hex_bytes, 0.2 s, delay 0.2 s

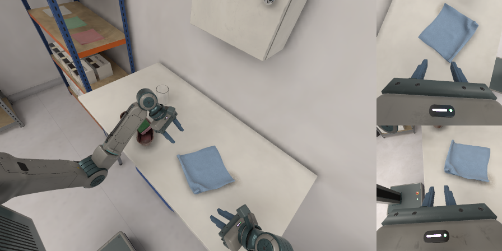R 153 672 167, -47 70 54, 76 0 66, 24. L 3 665 492, 57 81 -17, -52 20 -83, 58. Camera 793, 6 77 63, 100 -8 0

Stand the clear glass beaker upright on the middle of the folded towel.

8018047F97F8804804C826B66806B884D8366F50EC
